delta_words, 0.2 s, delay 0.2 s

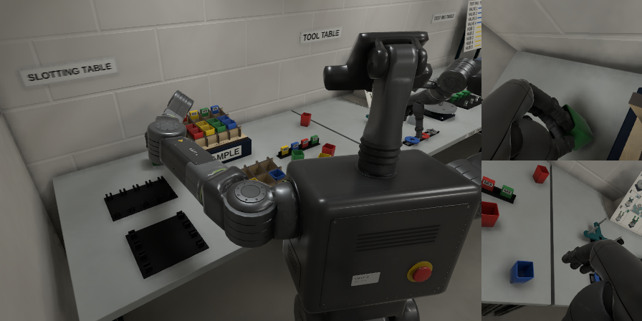R 537 431 892, 0 100 0, -15 0 99, 96, tips 15 -12 123, 21 106 124, 4 106 125, -13 107 122, -28 104 102. L -315 575 1001, 0 100 0, 100 0 -2, 0, tips 15 -39 124, 24 -54 125, 6 -53 125, -10 -40 66, -21 -39 59. Base. Camera 634, -1 53 85, 100 1 0

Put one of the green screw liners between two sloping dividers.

R right 0 tipaway 0 L up 64 open 1t501486494i499506498m500507496r500500496l501499496 B500500500
